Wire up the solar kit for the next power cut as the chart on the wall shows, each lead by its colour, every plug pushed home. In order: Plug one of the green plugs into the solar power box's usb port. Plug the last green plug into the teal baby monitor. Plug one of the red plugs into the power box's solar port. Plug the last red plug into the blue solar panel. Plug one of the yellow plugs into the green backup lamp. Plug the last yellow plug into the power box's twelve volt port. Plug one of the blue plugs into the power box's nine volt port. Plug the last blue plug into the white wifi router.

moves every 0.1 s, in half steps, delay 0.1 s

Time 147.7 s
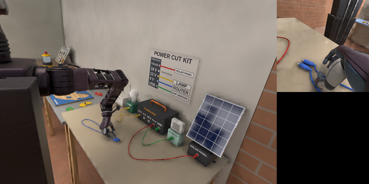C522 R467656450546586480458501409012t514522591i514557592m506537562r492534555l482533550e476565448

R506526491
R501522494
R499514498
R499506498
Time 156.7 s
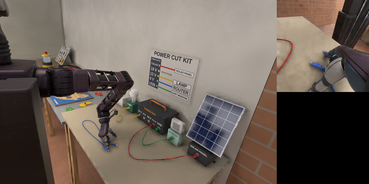C522 R469657437553585492471509405061t513489603i513589604m506537562r492534555l482533550e483565443

R499496494500500502500t500505501i499495501
R503494488498500501500t500510499i499489497
R503494486495500503500t500511496i500488494
R503498488493500503500t500513489i500487486
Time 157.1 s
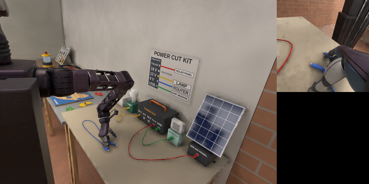C522 R469657436552585491471508405053t513494604i512583605m506537562r492534555l482533550e483565442

R500500490493500503500t500511488i500490489
R499502494494500501500t501512491i501490494
Rt501511495i502490498
Rt501510498i501490500
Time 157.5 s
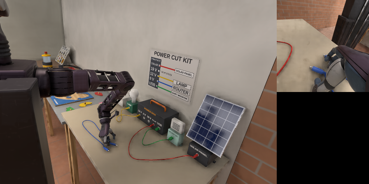C522 R470657434551585487471503404030t513510592i513567592m506537562r492534555l482533550e484565442

Rt500504499i500495500
Ri500496500
hold
Rt500501500
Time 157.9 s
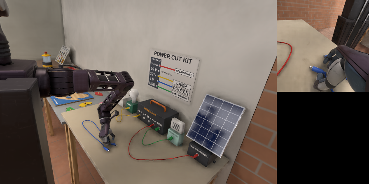C522 R470657434551585487471503404017t514518590i514558592m506537562r492534555l482533550e483565442

Rt501504500
hold
R500504498t501505499i501495498m500500499r500500499l500500499
R503512497t500501499i500498499m499500500r500499500l500501500
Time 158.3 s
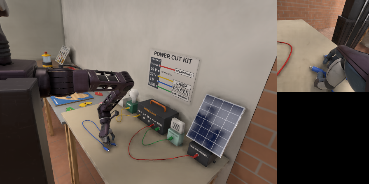C522 R470657434551585487471503404013t514521590i514557592m506537562r492534555l482533550e483565442

R505518497t500505498i501495498m500500498r500500499l500501499
R504522499500498500500t500500501i500503501m500500501r500500501l500500501
R502518499t500499501
hold
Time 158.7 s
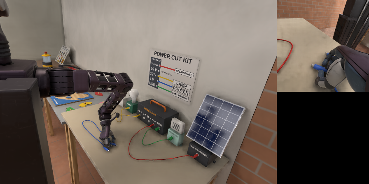C522 R471660434551585487471503404009t514524590i515554591m505537562r492534555l482533550e482567442

hold
hold
Rt500505500i500495500
hold
hold
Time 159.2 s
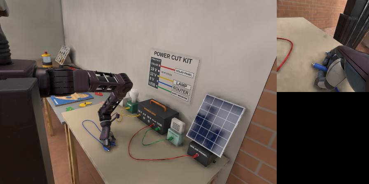C522 R471661434551585487471503404009t514524590i515555591m505537563r492534556l482533550e482568443

Ri500495500
Rt500501500
Rt500501500i500495500
Ri500499500
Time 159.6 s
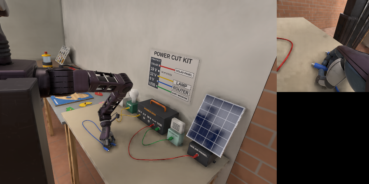C522 R471661434551585487471503404003t514527591i515550592m505537563r492534556l482533550e482568443

Rt500500499i500498499m500500499r500500499l500500499
Rt501503498i501496498m500500497r500500498l500500498
Rt501505497i501494496r500500497l501500498
Ri501495497m500500497l501501498
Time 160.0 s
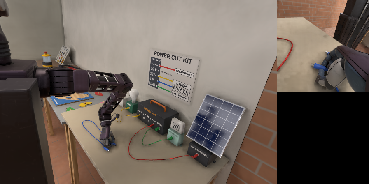C522 R471661434551585487471503404002t515527590i515548591m505537561r492534554l482533549e482568443

Rt501507497i501494497m500500497r500500498l501501498
Rt501507498i501494498r500500498
Rm500500497r500500498l500500498
Rr500500498l500500498
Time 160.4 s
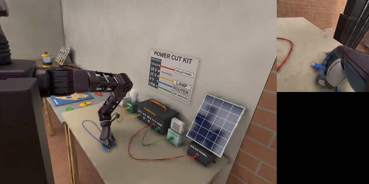C522 R471661434551585487471503404001t515528590i515547591m506537557r492534552l483534547e482568443

Rm500500497r500500498
R498492500
R498480500m500500498r500500498l500500498
R498464500
R499446498
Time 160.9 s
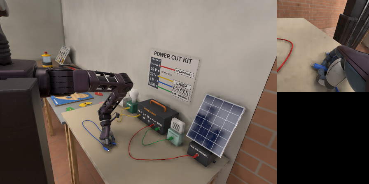C522 R471660434551585487472503404001t515528590i515547591m506537554r492534550l482534545e482567442

R499442498m500501499r500501499l500501499
R500448498
R500464500
hold
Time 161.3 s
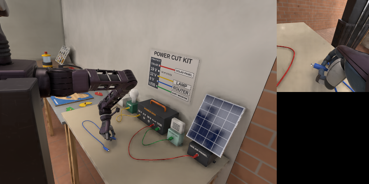C522 R471650434551585488472503404002t515528590i515547591m506538553r492534548l482534543e488561439

Rr499501499
hold
hold
R503498505504498501500
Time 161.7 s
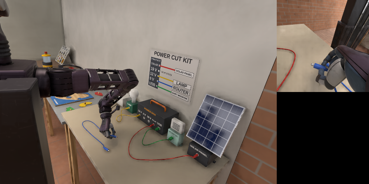C522 R471647434551585487471503404002t515528590i515547591m506538553r491535547l482535543e489560438

R507494512508496502500
R515492522516492504500e511484488
R522490530519490505500
R527488541525486506500
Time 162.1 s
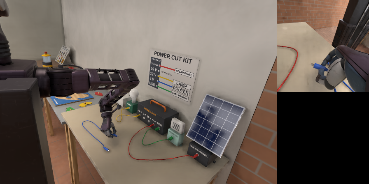C522 R473647437550586493474507404002t515528590i515547591m506538553r491535547l482535543e490559436

R535486551531482507500
R544486564535476506500
R552488574537470507500
R558492584534462506500
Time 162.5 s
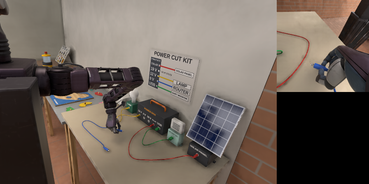C522 R479645447545588515484525404002t515528590i515547591m506538553r491535547l482535543e495556430

R561498589526456502500
R560506592515450495500
R557512590507446489500
R550516582499446485500
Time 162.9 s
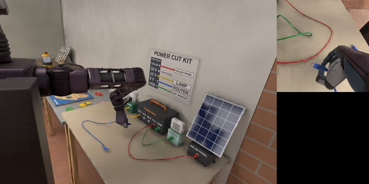C522 R491644465535584542509541409002t515528590i515547591m506538553r491535547l482535543e497555427

R546518573493450484500e476522531
R541518563492454484500
R539518554493460486500
R539518550496470491500
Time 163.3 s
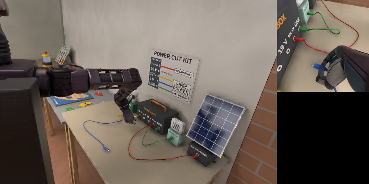C522 R501648479527583549542536417002t515528590i515547591m506538553r491535547l482535543e493558433

R540520547497480493500
R536518537499490496500e477528519
R527514525
R516508512
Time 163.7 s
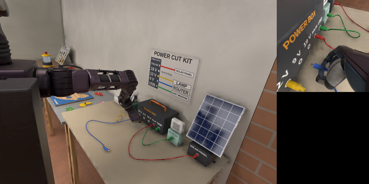C522 R508652489523583551556532424002t515528590i515547591m506538553r491535547l482535543e488562438

hold
hold
hold
R504498501501496496500
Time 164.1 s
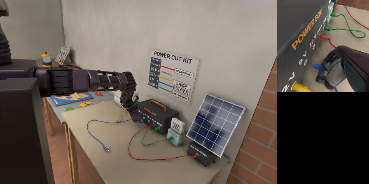C522 R511653491523583551557532424002t515528590i515547591m506538553r491535547l482535543e486564439

R511498507503494495500
R512500509503496495500
R512500509
R511498507500498498500
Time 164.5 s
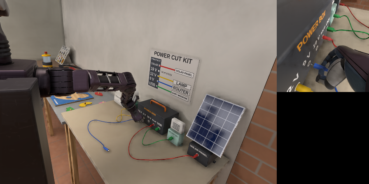C522 R513653492524581553559531426002t515528590i515547591m506538553r491535547l482535543e486565439

R509498506
R505498503
hold
hold
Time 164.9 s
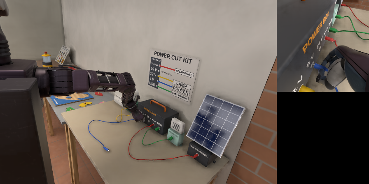C522 R514653493524581554560531426002t514528590i515547591m506538553r491535547l482535543e485566440

hold
Rt502511494i503489493m500500501r500500501l500500501
Rt503519489i504482487
R500498502t504522486i505480484r500501500
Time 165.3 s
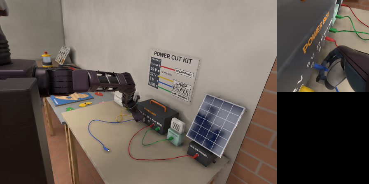C522 R514653493524581554560531426001t514528590i515547591m506538553r491535548l482535543e485566440

R501498502i505479484
Rt504522486m500500499l500500499
hold
Ri505479483
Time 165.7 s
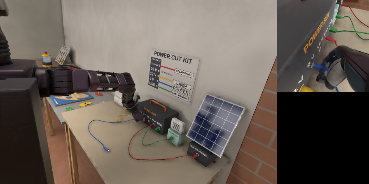C522 R514653493524581554560531426001t514529590i515547592m506538553r491536547l481535543e485566440

R501498502
R503498507
R506498510
R507498512
R509498514
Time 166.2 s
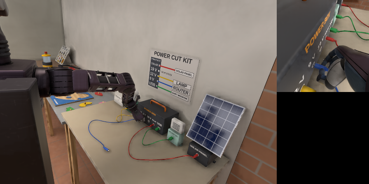C522 R515653494524581553560531426001t513530590i515548592m506538553r491536547l481535543e484566441

R511498515
R509498514
R507496514
R505498512
